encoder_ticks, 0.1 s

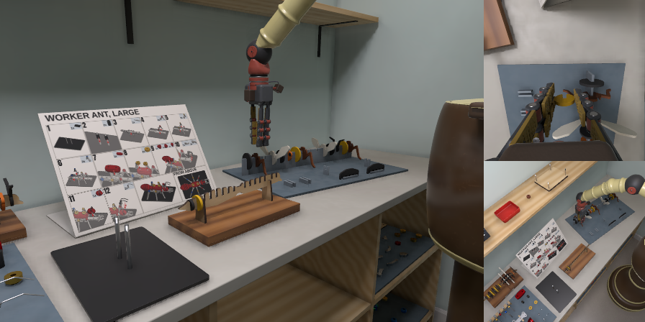R joints -32 36 38 60 0 45 -69, 616 371 147, 1 0 -100, 98 20 1, 34. Torso joints 352. Base. Camera -431 849 338, 90 -36 -23, -37 -93 0
1679,2458,2480,2729,2043,2564,1263,34,352,0,0,2048

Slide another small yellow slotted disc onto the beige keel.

1637,2427,2498,2764,2051,2546,1282,30,352,0,0,2048
